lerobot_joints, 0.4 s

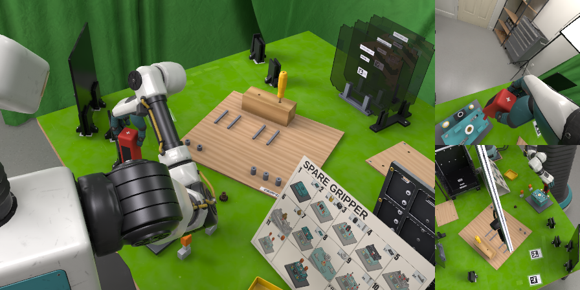R joints 29 24 100 53 -99 -34, 513 -272 288, -1 2 -100, 64 77 1, 37, tips 21 17 125, 21 70 127, 3 69 126, -12 69 122, -28 71 109. Torso joints 461. Base. Camera -435 -99 1088, 69 -31 -66, -38 -92 3
{"j1.pos": 28.5, "j2.pos": 24.2, "j3.pos": 99.9, "j4.pos": 53.2, "j5.pos": -98.8, "j6.pos": -33.8, "grip.pos": 38, "thumb_x.pos": 20.7, "thumb_y.pos": 17.2, "thumb_z.pos": 125.0, "index_x.pos": 21.0, "index_y.pos": 69.6, "index_z.pos": 126.6, "middle_x.pos": 3.5, "middle_y.pos": 68.7, "middle_z.pos": 126.4, "ring_x.pos": -12.2, "ring_y.pos": 68.8, "ring_z.pos": 121.8, "little_x.pos": -28.0, "little_y.pos": 71.0, "little_z.pos": 109.1, "t1.pos": 461.3, "forward.pos": 0.0, "left.pos": 0.0, "turn_left.pos": 0.0}

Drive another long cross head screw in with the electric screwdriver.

{"j1.pos": 28.4, "j2.pos": 24.2, "j3.pos": 99.9, "j4.pos": 53.2, "j5.pos": -98.6, "j6.pos": -33.8, "grip.pos": 23, "thumb_x.pos": 20.4, "thumb_y.pos": 29.7, "thumb_z.pos": 123.0, "index_x.pos": 20.3, "index_y.pos": 62.9, "index_z.pos": 125.4, "middle_x.pos": 3.9, "middle_y.pos": 62.4, "middle_z.pos": 124.5, "ring_x.pos": -12.2, "ring_y.pos": 68.7, "ring_z.pos": 121.8, "little_x.pos": -28.0, "little_y.pos": 70.9, "little_z.pos": 109.1, "t1.pos": 461.3, "forward.pos": 0.0, "left.pos": 0.1, "turn_left.pos": 0.0}
